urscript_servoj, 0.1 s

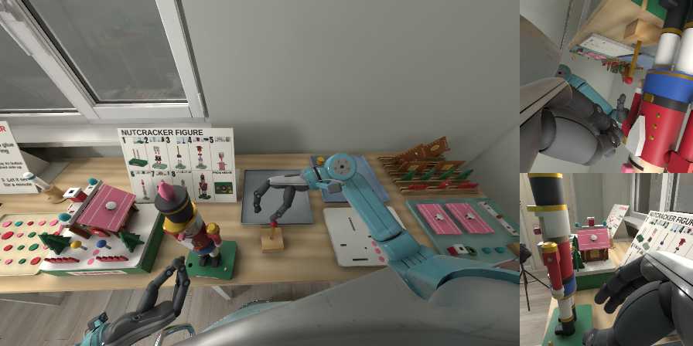R joints 10 28 -8 117 86 -80 -1, 332 -102 204, -41 60 -68, 71 69 17, 30, tips 15 24 124, 24 70 125, 6 69 125. L joints -43 36 -4 135 125 -39 132, 255 117 231, 79 -49 36, 35 85 39, 0, tips 18 -51 121, 24 -53 126, 7 -45 123. Torso joints 419. Base. Head -16 48. Camera 111 -22 624, 64 -18 -74, -28 -96 0
servoj([0.1721, 0.4823, -0.1406, 2.0485, 1.5011, -1.4005, -0.0259]) # right
rq_move(175) # right
set_thumb([0.015, 0.024, 0.124]) # right
set_index([0.024, 0.070, 0.125]) # right
set_middle([0.006, 0.069, 0.125]) # right
servoj([-0.7497, 0.6265, -0.0727, 2.3570, 2.1832, -0.6794, 2.3044]) # left
rq_move(255) # left
set_thumb([0.018, -0.051, 0.121]) # left
set_index([0.024, -0.053, 0.126]) # left
set_middle([0.007, -0.045, 0.123]) # left
set_torso([0.419])
set_base([0.000, 0.000, 0.0000])
set_head([-0.2787, 0.8394])

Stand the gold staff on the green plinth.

servoj([0.2018, 0.4953, -0.0930, 1.8926, 1.5422, -1.4346, -0.0590]) # right
rq_move(176) # right
set_index([0.024, 0.069, 0.125]) # right
set_middle([0.006, 0.069, 0.126]) # right
servoj([-0.7230, 0.6392, -0.0159, 2.3212, 2.1265, -0.7724, 2.1291]) # left
rq_move(228) # left
set_thumb([0.016, -0.032, 0.123]) # left
set_index([0.025, -0.065, 0.125]) # left
set_middle([0.007, -0.065, 0.125]) # left
